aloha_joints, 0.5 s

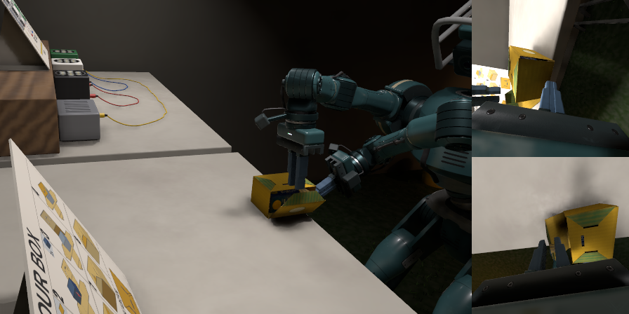R joints 102 -9 -85 33 99 -98 -138, 575 45 103, -1 12 -99, 2 -99 -12, 17. L joints 110 1 -115 115 -135 87 34, 465 -36 17, 85 1 -53, -53 0 -85, 0. Torso joints 253. Base. Camera 1059 760 474, -40 -85 -36, -92 39 9
[1.914, 0.025, -2.015, 2.010, -2.363, 1.525, 0.599, 0.00, 1.786, -0.150, -1.476, 0.571, 1.732, -1.706, -2.408, 0.15, 0.253, 0.000, 0.000, 0.000]

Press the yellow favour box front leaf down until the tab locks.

[1.916, 0.026, -2.013, 2.014, -2.362, 1.526, 0.599, 0.00, 1.779, -0.176, -1.479, 0.533, 1.722, -1.695, -2.422, 0.15, 0.253, 0.000, 0.000, 0.000]
